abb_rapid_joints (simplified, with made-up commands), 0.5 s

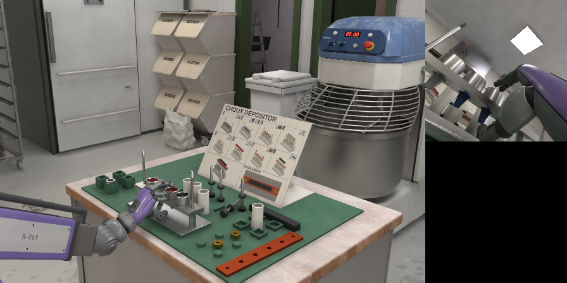R joints -27 59 78 -147 -62 150, 697 221 982, 97 -6 -24, 24 -2 97, 75, tips 15 3 122, 24 93 122, 6 93 123, -9 32 78, -19 32 71. Torso joints 712. Base. Camera -36 -784 1550, 65 70 -30, 74 -68 0
MoveAbsJ [-27.3,58.9,78.0,-147.4,-61.7,150.0], v10, fine, tool0;
g_MoveTo 75.4;
Set_thumb [15.4,2.6,122.1];
Set_index [23.6,92.8,122.2];
Set_middle [6.2,93.0,123.0];
Set_ring [-8.6,31.8,78.0];
Set_little [-18.6,31.9,70.6];
Set_torso [711.7];
Set_base [0.0,0.0,0.0];

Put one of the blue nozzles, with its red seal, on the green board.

MoveAbsJ [-25.8,58.4,104.7,-150.9,-64.9,152.4], v300, fine, tool0;
g_MoveTo 65.1;
Set_thumb [15.4,11.6,122.2];
Set_index [23.6,88.2,123.3];
Set_middle [6.2,88.9,123.0];
Set_ring [-8.6,30.8,76.0];
Set_little [-17.6,31.9,68.6];
Set_base [-0.1,0.1,0.0];
